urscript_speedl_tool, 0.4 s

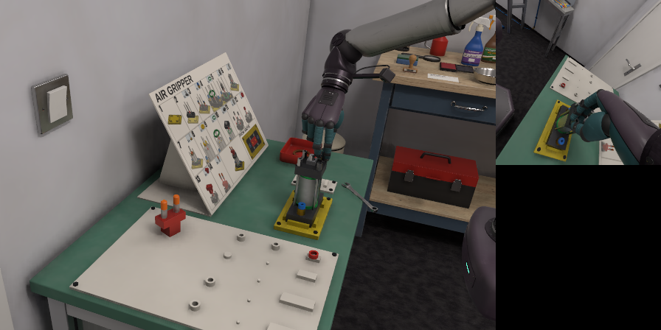R 196 437 933, 1 100 1, -46 1 -89, 0, tips 15 39 124, 24 54 125, 6 55 125, -10 43 56, -22 42 51. Base. Camera 588, 3 46 89, 100 -6 0

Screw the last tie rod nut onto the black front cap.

speedl(in_tool([0.002, 0.000, 0.000, 0.00, -0.01, 1.66]), a=5)
rq_move(255)
set_thumb([0.000, 0.000, 0.000])
set_index([0.000, 0.000, 0.000])
set_middle([0.000, 0.000, 0.000])
set_ring([0.000, 0.000, 0.000])
set_little([0.000, 0.000, 0.000])
set_base([0.000, 0.000, 0.000])
